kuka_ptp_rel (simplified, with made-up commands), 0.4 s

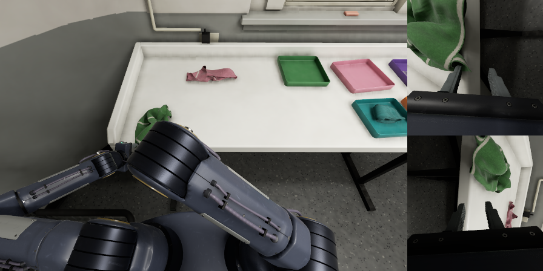R joints -70 74 -21 116 -142 41 93, 419 132 62, 77 28 -57, 54 18 82, 36. L joints 82 74 59 122 -146 40 -31, 461 313 -4, 65 -10 -75, -74 11 -66, 49. Torso joints 597. Base. Head 0 56. Camera 43 3 749, 56 0 -83, 0 -100 0

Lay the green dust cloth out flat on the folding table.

L: PTP_REL {A1 4.51, A2 4.60, A3 1.50, A4 0.14, A5 -7.82, A6 -3.92, A7 -1.43}
L: GRIP(33.1)
